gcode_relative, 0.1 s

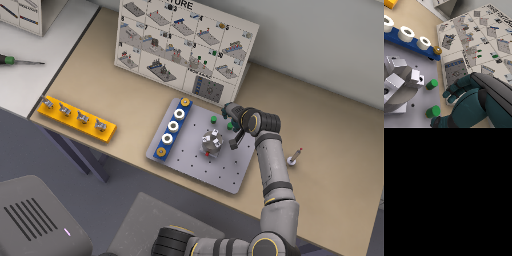R 463 23 70, 0 0 -100, 59 80 0, 36, tips 13 15 105, 18 64 106, 4 64 105. Base. Camera 9 -63 1126, 34 16 -93, 44 -90 1

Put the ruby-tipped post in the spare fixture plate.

G91 G1 X0.4 Y-3.1 Z15.7 A0.0 B0.0 C0.3 S36.2
